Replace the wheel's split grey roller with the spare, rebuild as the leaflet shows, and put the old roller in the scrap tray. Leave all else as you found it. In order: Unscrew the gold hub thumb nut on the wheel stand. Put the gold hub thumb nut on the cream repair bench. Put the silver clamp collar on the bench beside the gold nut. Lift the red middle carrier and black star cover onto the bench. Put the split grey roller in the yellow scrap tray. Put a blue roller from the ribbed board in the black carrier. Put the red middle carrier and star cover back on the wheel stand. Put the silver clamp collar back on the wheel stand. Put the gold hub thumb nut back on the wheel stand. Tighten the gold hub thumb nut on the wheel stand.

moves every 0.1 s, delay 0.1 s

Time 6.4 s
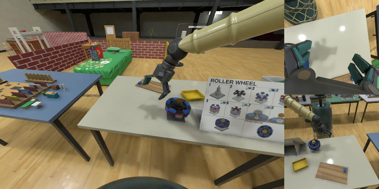C537 R520578357464593502434473570112e621477280

R547506501496512486500e506500490
R542505501497512487500e505500491
R537504500498511489500e504500492
R533503500498509490500e504500493
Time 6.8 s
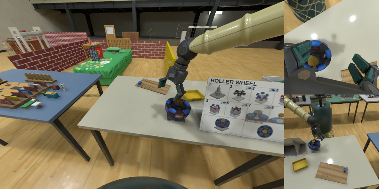C537 R542581358483599501445490583112e626478276

R528502500499508491500e503500495
R523501500499507493500e502499496
R517501499499505495500e501499497
R512501500500504496500e500499498
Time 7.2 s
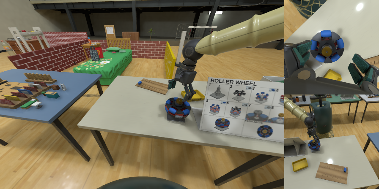C537 R555583358495600500455498589112e629479273

R508500500500502497500e500500499
hold
R500500500
hold
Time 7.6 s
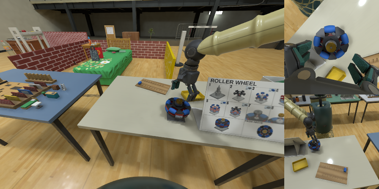C537 R559583358499600500458500591112e630479272

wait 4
R499499500
hold
hold
R499501499500500500460
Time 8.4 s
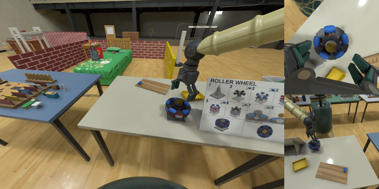C537 R559583358500600500458500591112e629478272

R497508496500500500460
R495515494500500500460
R496518495500500500460e497501507
R498517498500500500474e499502508
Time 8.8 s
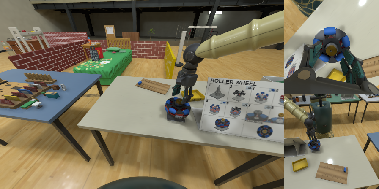C537 R558587356500600500458500591064e628478273

R499512500e499502506
R500507500e499502504
Re500501501
R499500500500497500481
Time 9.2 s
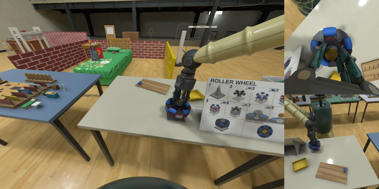C537 R558592356500600500458500591043e628479276

R499500500500478500500e515513505
R499500500500458500500e528525510
R500500500500449500500e532531511
R499500500500446500500
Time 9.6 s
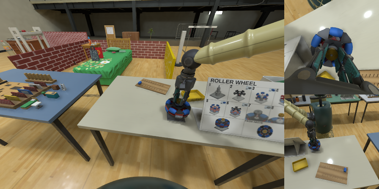C537 R557592356500600500425500566031e633484278

R499500500500446501500e527530511
R499500499500446501500e526530511
R499500499500446501500
R499500499500446501500e520528510
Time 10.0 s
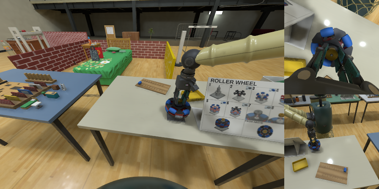C537 R557592356500600500400500493031e644496282

R499500499500447501500
R499500499500447501500e516525508
R499500499499446500500
R499500500499446500500e512522509
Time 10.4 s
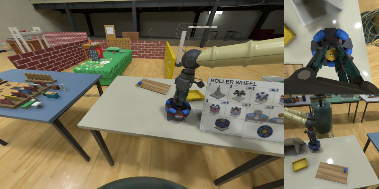C537 R557591356500600500435500424031e651506286

R499500500499446501500
R499500499499447501500e510521508
R499500499500447500500
R499500499500446500500e508519507
